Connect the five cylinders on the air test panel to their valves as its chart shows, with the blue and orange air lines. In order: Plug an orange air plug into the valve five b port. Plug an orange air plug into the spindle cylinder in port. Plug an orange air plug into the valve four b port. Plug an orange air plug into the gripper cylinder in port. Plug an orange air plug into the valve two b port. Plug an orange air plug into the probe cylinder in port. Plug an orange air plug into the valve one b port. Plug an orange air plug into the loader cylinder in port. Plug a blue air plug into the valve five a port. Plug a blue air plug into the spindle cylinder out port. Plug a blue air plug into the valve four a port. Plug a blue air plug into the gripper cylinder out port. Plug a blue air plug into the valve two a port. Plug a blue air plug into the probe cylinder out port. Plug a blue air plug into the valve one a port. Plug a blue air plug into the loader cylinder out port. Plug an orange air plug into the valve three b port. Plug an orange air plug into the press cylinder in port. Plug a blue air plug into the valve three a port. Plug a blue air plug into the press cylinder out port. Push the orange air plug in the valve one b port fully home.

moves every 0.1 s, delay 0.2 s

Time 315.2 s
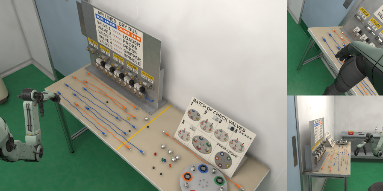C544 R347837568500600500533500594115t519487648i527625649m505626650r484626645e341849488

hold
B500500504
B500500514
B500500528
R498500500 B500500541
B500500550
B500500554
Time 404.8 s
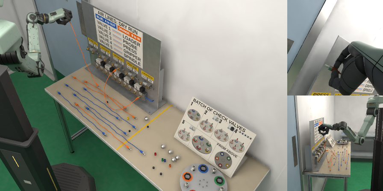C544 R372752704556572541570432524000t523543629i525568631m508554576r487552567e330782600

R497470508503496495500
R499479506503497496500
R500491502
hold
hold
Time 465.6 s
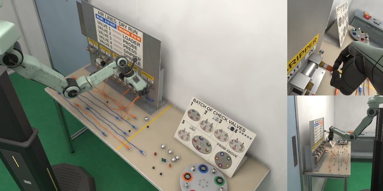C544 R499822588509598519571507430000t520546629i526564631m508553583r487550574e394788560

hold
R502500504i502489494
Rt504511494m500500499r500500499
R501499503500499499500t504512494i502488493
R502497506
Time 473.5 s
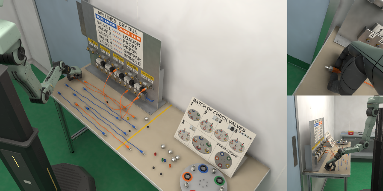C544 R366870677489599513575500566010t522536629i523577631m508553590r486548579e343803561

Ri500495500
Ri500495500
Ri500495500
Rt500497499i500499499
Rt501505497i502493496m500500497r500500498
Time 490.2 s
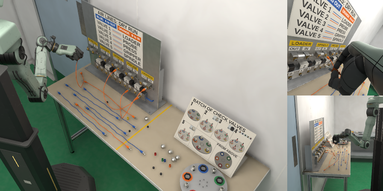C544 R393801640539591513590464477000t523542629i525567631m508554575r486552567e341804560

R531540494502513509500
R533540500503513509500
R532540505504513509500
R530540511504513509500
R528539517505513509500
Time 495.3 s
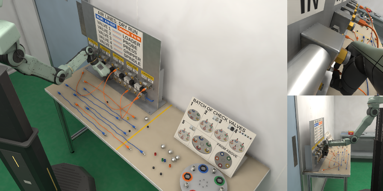C544 R435853658513597520571505430000t519543629i524568632m508554575r486552567e365788588

hold
hold
hold
R499500500
R499500499
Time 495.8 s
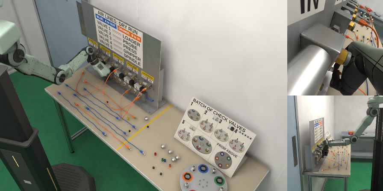C544 R434853658512597520571506429000t520543629i525567632m508554575r486552567e366788588

Rt504516491i503483489
Rt504512494i503487492m500500499r500500499
Rt503507496i501491495
R499500500t502509495i500489493
Rt501508496i499490494
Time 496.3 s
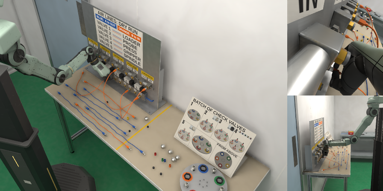C544 R434853657512597519570506429000t521543629i528568632m508554575r486552567e365788588

R499500500t501503499i501497499
Rt501500500i502500500
Rt501499500i502501500
Ri501501500
Rt500499500i501502500
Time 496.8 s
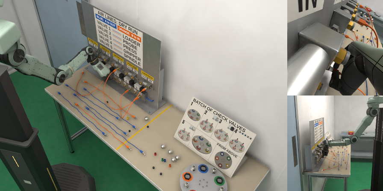C544 R434853657512597520571506429000t521542629i527568632m508554575r486552566e365788588

Rt500496500i501504500
Rt500494500i500507500m500499505r500498504
Rt501496500i498505499m500499507r500498506
Rt501500500i498502499m500499507r500499508
R499499499i497500499m500500507r500499507
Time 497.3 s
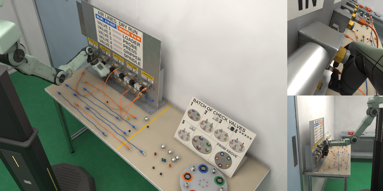C544 R434853657512597520571506429008t522536629i527575632m508553579r486550570e365788588

R494496494t500502500m500500507r500499506
R488493488i498499500m500500506r500498505
R483489482499498499500m500500504
R478486479499496499500
R474482480499494500500
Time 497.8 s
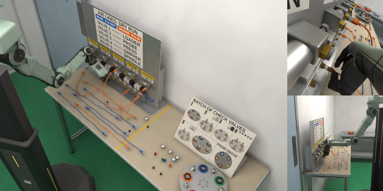C544 R429850653512597519572505430006t522538629i524574631m508553588r486548579e361793582

R470480486499492500500t500498500i500502500
R466489504498491500500t500497500i500503500
R465501523498491500500
R466509533498491500500
R468511535498491500500
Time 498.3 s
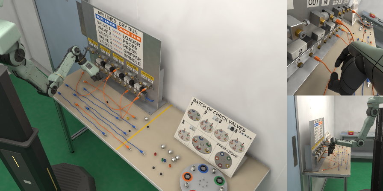C544 R412844651510598519581503442010t522536629i524577631m508553589r486548579e352798574

R469511535499491500500
R469511534499490500500
R469511534499490500500
R469511535500491500500
R469512535500491500500
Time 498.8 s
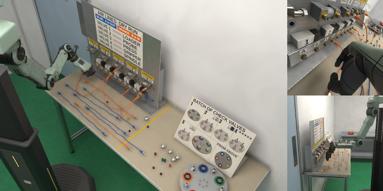C544 R394850670508598517590500457010t522536629i524577631m508553589r486548579e347793585

R470512534499491500500
R475513528499492500500
R482515520500493500500
R490517511501495501500
R497516504
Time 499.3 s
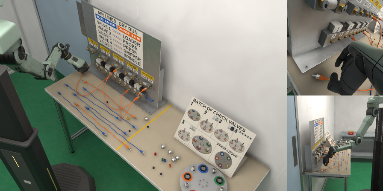C544 R380858687506599516596499471010t522536629i524577631m508553589r486548580e342785598

R500509500
R501502499500499500500
hold
R500500500
hold
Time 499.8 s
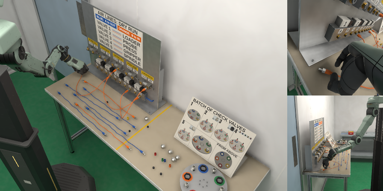C544 R379862687505598517596500474010t522536629i524577631m508553589r486548579e342784599

R501501501
R503507507501501503500
R504512512502501505500
R503513509501501504500
R502512503
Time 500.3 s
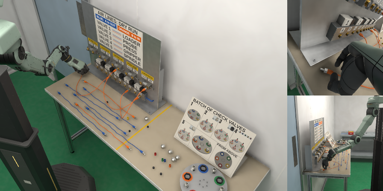C544 R380865690501598518596504473010t522536629i524577631m508553589r486548579e343780603

R500509500
R499506499
hold
R500501500
Rt500502500i500498500
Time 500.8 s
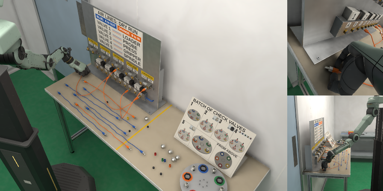C544 R380870691500598518596505472010t522536629i524577631m508553589r486548580e344776607

Rt500505500i500495500
hold
Ri500495500
Ri501495500
Rt500501500i501495500
Rt500500499i500498499
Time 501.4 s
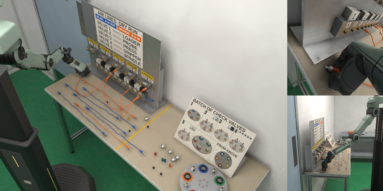C544 R380870691500598518596505472003t522540629i524571631m508553589r486548580e344776607

Rt501508495i501493495m500499497r500501497
Rt502515492i503487492m500500496r500500496
Rt502517491i503485491
Rt502517492i502484492m500500496r500500497
R500497500i500484492m500500496r500500497
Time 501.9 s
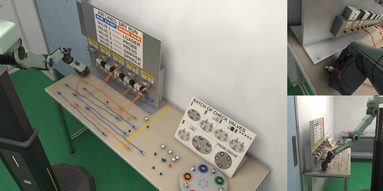C544 R380870691500598518596505472000t523542627i527568629m508553586r486548576e344776607

R500493500t502514494i498488495r500500497
R500490498t502510495i497493496m500500496r500501497
R500488495t502507496i497494496m500500496r500501497
R500487495t502508496i499493496r500501497
R500489496t502510495i501491495m500500497r500501497
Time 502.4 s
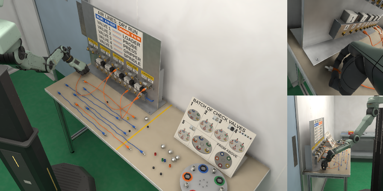C544 R380866690500598518596505472000t522542628i526568630m508553580r486549571e344781603

R500494499t502512494i502489494m500501497r500501497
R500498500i502488493r500501498
Rt502514494i503487493r500501499
hold
R500498500
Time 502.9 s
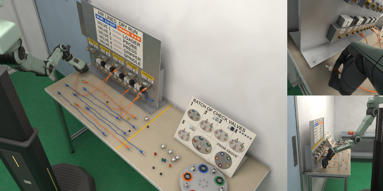C544 R380863689500598518596505472000t523542628i525568630m508554576r486551568e344783600

R500490499500498500500t501510495i499490494m500501499r500501499
R500482496500497500500t501508496i497491496
R502476491500496500500t501509495i498491495
R503472486500496500500t502512494i501488493m500500501
R503469481500495500500t502514493i503486492r500500501
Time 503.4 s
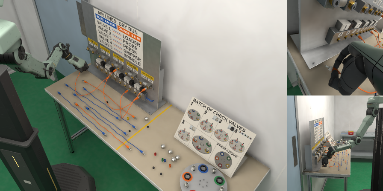C544 R380855687499598518597505476000t523543629i524568631m508555575r486552567e344787595

R503467478500495500500t502516492i503485491
R504466477500495500500t502517490i503483489
R505464475500494500500t503518490i502482488
R505461473500493500500
R504459473499493500500t503518490
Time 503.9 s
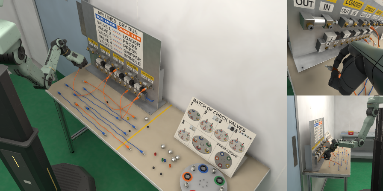C544 R382837675497598519599505486000t523543629i526568631m508555576r486552568e344796580

R505458472499493500500
R505459472500493500500
R506460471499493500500
R510462469499493500500
R515466467499495499500
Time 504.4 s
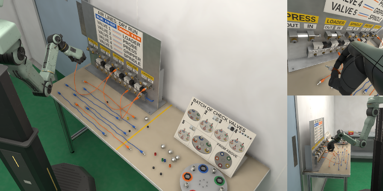C544 R384814660495598519600505500000t523543629i524568631m508555576r486552568e345800571

R521474464499500496500
R527482463500504494500
R532490463500505495500
R535496464499505498500
R536499464499506499500
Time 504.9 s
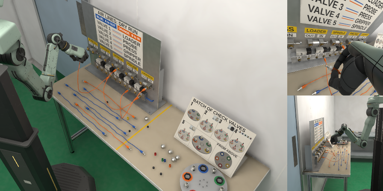C544 R397801640501598519600499500000t523543629i524568631m508555576r486552568e348803563

R537500464499508499500
R537500464500511500500
R536500464500512500500
R536501465499513500500
R538502466499514500500
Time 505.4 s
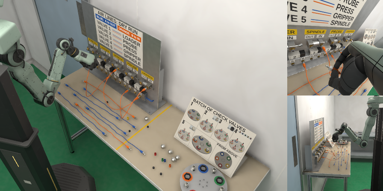C544 R417801621504598519599500484000t523543629i524568631m508555576r486552568e352804556

R540505469500514501500
R542508473501513502500
R545511478502513504500
R546514482502513504500
R547517488501513502500
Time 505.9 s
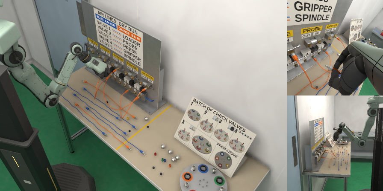C544 R440804605503598520592505460000t523543629i524568631m508555576r486552568e361803555

R545520495500514500500
R543522504500514499500
R538523512500513499500
R530521518500511499500
R521517521500509498500
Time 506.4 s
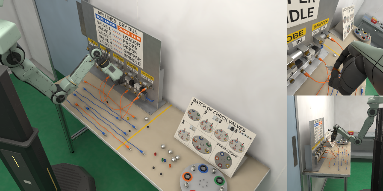C544 R463815604505598520579509439000t523543629i524568631m508555576r486552568e374798561

R514511519500507498500
R509507513500505499500
R505503507
Rt502517491
Rt501513493i503486491m500500499r500500499
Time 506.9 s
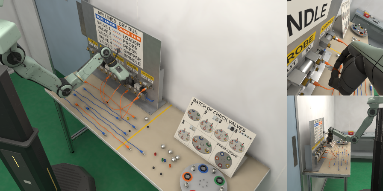C544 R471821612508598519571508430000t523543629i524568631m508555576r486552568e379793567

Rt501508496i502490494m500500498
Rt501507497i502491495m500500499
R502501501501498499500
R504502502501497498500
R504502502501498498500
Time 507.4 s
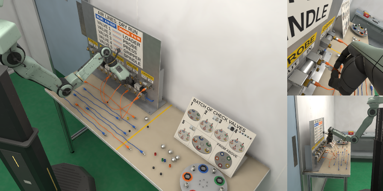C544 R472822612509598520572507431000t523542629i525568631m508555575r486552567e379793567

R503501503501498498500
R504500503501499499500
R504500503
R504500504
R503500503
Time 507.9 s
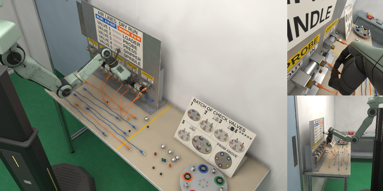C544 R474822613510597522574507433000t523542629i525568631m508555575r486552567e379793567

R501500502t501508496i502490494m500499501r500500501
Rt501510495i502488492
Rt501512494i502487491
hold
hold
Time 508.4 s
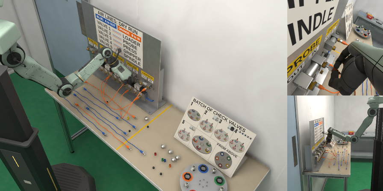C544 R475822614510597522574507433000t523542629i524568631m508554575r486552568e380793567

Rt502514493i503485490
Rt502515493i504484490
R501500502t502518491i504482488
R502498504499499501500
R503499505
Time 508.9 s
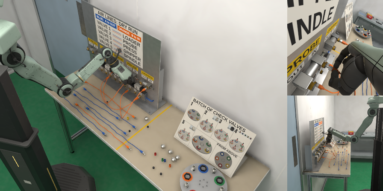C544 R475822614510597522574507433000t523543629i524568631m508554576r486552568e380793568

R504499506
R504499506500499500500
R505499507
R505499508
R505499509
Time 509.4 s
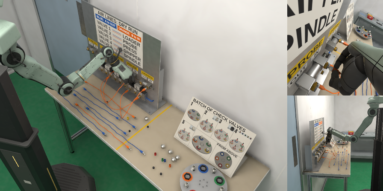C544 R476822615509597521575507434000t522543629i524568631m508554576r486552568e382791569

R506499510
R507499511
R507499511
R501501502500500500500t505518490i504482488
R500501501
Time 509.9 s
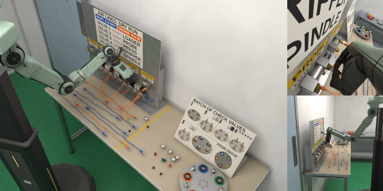C544 R477822617509597521574507434000t519543629i524568631m508554576r486552568e383790570

hold
hold
hold
hold
R500501501
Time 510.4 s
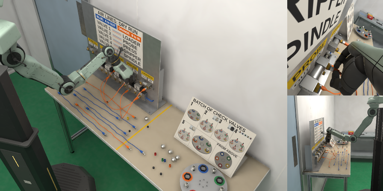C544 R477822616509597521574507433000t520543629i524568631m508554576r486552568e383791570

R499501500
hold
hold
Rt502509496i502490495
Rt499500500i500499500
Rt500499500i500501500
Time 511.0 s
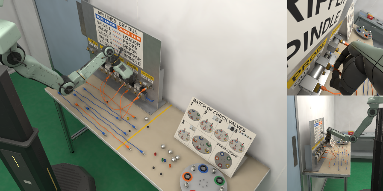C544 R477822616509597521574507434000t520543629i525568631m508554576r486552568e382791570

hold
Rt500499500i500501500
Rt500498500i500501500
Rt500495500i499505500m500500501r500500501
Rt501494500i499507499m500499506r500498505
Rt502497500i499505499m500498509r500499506
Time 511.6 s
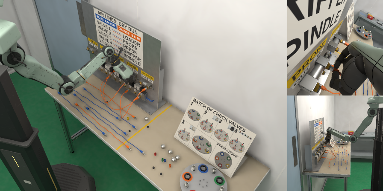C544 R477822616509597521574507434002t520541629i525570631m508554576r486552568e382791570

R500499500t502501500i500501499m500498509r500499506
R497496497t501502500m500500507r500499506
R492490491m500501505r500498505
R485486489500498500500i500499500r500498504
R479482492499494500500
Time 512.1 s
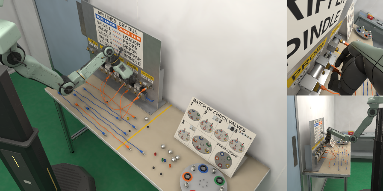C544 R476821616509597521575507434006t522538629i524575630m508552587r486550576e381792569

R473484501499489500500
R467492513499485500500r500500501
R463499521499482500500t500497500i499503500
R462502524499482500500
R462503525499482500500
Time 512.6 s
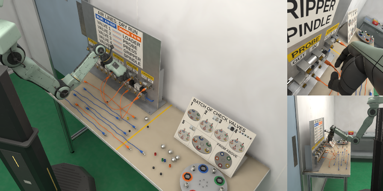C544 R461814616506598521586506449006t522539629i524574630m508553589r486548579e371797564

R462503525499482500500i500501500m500500501
R463504525500482500500
R463504525500481500500
R463506524500481500500
R464508524500482500500
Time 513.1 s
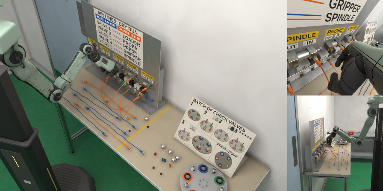C544 R440816630500598520598504481010t522536629i523578630m508553590r486548580e361801561

R466514523500482500500
R468522522500482500500
R471528520500482500500
R472530519500482500500
R473531519501482500500
